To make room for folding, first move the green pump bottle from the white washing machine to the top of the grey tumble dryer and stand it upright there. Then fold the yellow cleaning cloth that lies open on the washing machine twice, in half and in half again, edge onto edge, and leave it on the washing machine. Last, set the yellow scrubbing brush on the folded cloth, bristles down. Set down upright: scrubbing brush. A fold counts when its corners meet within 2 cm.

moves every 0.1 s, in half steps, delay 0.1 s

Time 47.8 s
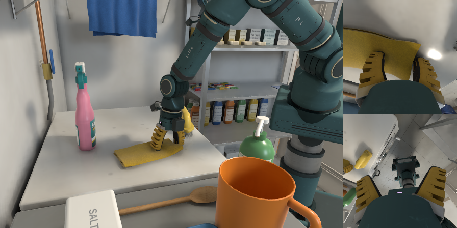C520 R535521518500600500546500589087e613444535 L499591420493600496585508552053e547474399

L502506500500500500490
L504506501500500500490
L504508501498500500494
hold
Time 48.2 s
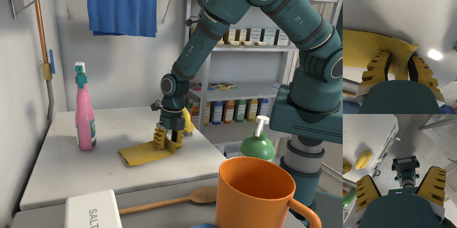C520 R535521518500600500546500589087e613444535 L499591420492600495585510552034e547473400

hold
L504508501500500500490
L506508503499500504490
L508508503497502506490
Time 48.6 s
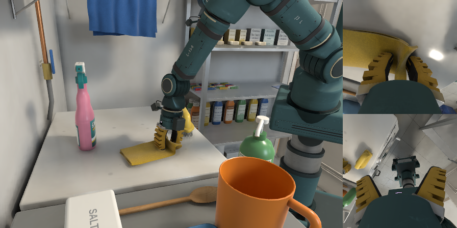C520 R535521518500600500546500589087e613444535 L499591420490599494585512552026e547473402

L506506503495502509490
L506508501495500509490
L504508501495500505500
L500508498497500504490
